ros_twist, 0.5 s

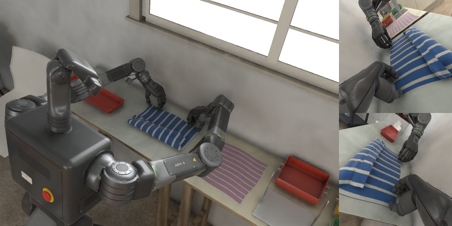R 653 -145 798, 1 4 -100, 19 98 4, 29, tips 15 25 124, 21 68 126, 4 69 125, -13 70 122, -28 71 109. L 656 97 796, 0 -4 -100, -16 99 -4, 29, tips 15 -25 124, 21 -69 126, 4 -69 125, -12 -69 122, -28 -72 109. Base. Camera -319 -608 1757, 65 41 -64, 58 -81 7

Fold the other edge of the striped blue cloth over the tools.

right_twist: {linear: {x: -0.002, y: -0.001, z: -0.011}, angular: {x: 0.00, y: 0.00, z: 0.00}}
right_gripper: {position: 0.028}
right_thumb: {thumb_x: 0.000, thumb_y: 0.000, thumb_z: 0.000}
right_index: {index_x: 0.000, index_y: 0.000, index_z: 0.000}
right_middle: {middle_x: 0.000, middle_y: 0.000, middle_z: 0.000}
right_ring: {ring_x: 0.000, ring_y: 0.000, ring_z: 0.000}
right_little: {little_x: 0.000, little_y: 0.000, little_z: 0.000}
left_twist: {linear: {x: -0.002, y: 0.000, z: -0.008}, angular: {x: 0.00, y: 0.00, z: 0.00}}
left_gripper: {position: 0.030}
left_thumb: {thumb_x: 0.002, thumb_y: 0.000, thumb_z: 0.002}
left_index: {index_x: 0.000, index_y: 0.000, index_z: 0.000}
left_middle: {middle_x: 0.000, middle_y: 0.000, middle_z: 0.000}
left_ring: {ring_x: 0.000, ring_y: 0.000, ring_z: 0.000}
left_little: {little_x: 0.000, little_y: 0.000, little_z: 0.000}
cmd_vel: {linear: {x: 0.000, y: 0.000}, angular: {z: 0.000}}
